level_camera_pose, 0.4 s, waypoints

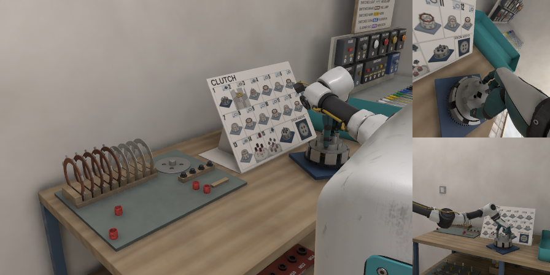R 373 424 1045, -1 100 0, 49 0 87, 47, tips 14 3 124, 13 85 125, 6 45 63, -10 43 56, -22 42 51. Base. Camera 512, 0 37 93, 100 1 0
R593606511499600500549500587047t500500500i500500500m500500500r500500500l500500500 B500500500

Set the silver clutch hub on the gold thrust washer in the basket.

R594604511499600500511500599033t503543493i506460490
